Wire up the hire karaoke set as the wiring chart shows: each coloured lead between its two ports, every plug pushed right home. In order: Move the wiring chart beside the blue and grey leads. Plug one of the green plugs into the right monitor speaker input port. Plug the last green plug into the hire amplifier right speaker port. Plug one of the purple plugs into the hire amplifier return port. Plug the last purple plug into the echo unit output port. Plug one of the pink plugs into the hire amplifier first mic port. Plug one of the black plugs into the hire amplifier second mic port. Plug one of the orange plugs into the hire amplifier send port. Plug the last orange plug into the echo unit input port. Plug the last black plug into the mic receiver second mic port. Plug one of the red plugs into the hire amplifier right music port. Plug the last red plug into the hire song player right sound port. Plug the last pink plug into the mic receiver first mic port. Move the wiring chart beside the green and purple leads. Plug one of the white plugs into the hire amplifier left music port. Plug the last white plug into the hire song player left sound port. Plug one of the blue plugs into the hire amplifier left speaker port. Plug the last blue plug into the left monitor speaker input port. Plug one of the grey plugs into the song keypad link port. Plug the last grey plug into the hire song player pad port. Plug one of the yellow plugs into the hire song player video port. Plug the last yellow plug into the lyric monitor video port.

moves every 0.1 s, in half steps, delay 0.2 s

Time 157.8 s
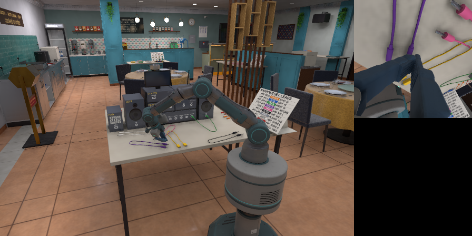C521 R479672582538588528528460587000e537569548

R494492462489508504500
R498496485
hold
R503496498
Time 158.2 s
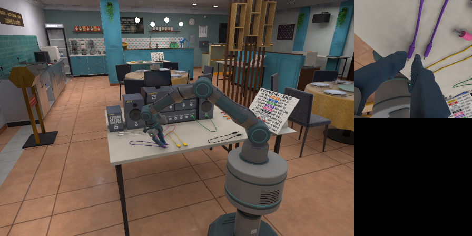C521 R476671572536591518536469588014e537568546

R503498498
R504510502
R507522508
R508530509499500498500
R506528506499500498497
